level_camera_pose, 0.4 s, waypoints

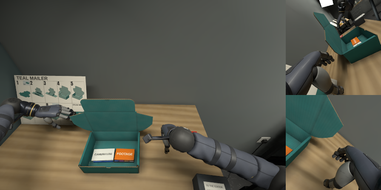R 102 547 319, 0 100 0, 0 0 100, 70, tips 15 4 124, 21 89 125, 4 89 125, -13 90 122, -27 91 109. L -392 537 414, 37 93 6, -91 37 -16, 80, tips 15 1 124, 21 -94 125, 4 -94 125, -12 -95 122, -28 -96 106. Base. Camera 1522, 0 64 77, 100 0 0
R525637330500600500500500600070t500500500i500500500m500500500r500500500l500500500 L402634354537593506409537484080t500500500i500500500m500500500r500500500l500500500 B500500500

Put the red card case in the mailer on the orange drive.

R560647348500600500500500600071i500499500l500501500 Lm500499500r500501500
